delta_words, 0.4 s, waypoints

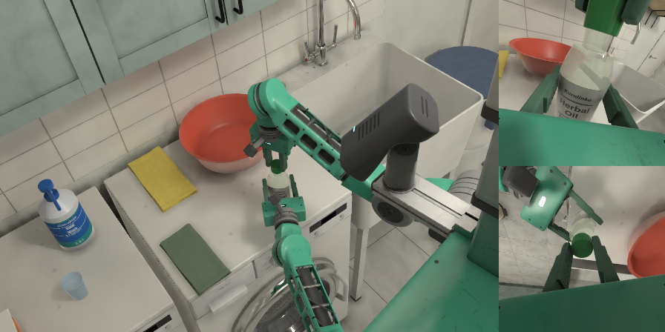R -53 1054 967, 0 100 0, -86 0 51, 34. L -55 1134 989, -10 0 99, 99 0 10, 66. Base. Camera 1285, -9 73 68, 99 12 0

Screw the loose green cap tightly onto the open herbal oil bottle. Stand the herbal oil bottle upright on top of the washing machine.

R left 1 down 8 away 1 tipaway 0 close 13 L up 1 tipaway 0 close 30
